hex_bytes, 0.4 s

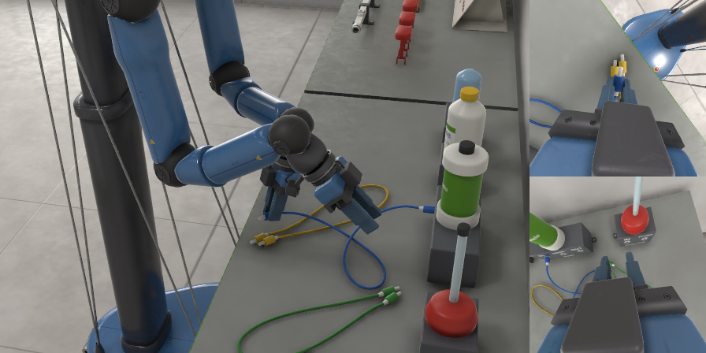R 167 854 1114, 66 73 -17, -25 0 -97, 30. L -19 1028 1377, -26 96 -12, -40 1 92, 16. Base. Camera 1909, -2 56 83, 100 3 0

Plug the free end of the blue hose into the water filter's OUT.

800800800800800800AD171396F7AB8FC7F048EFFF800800800
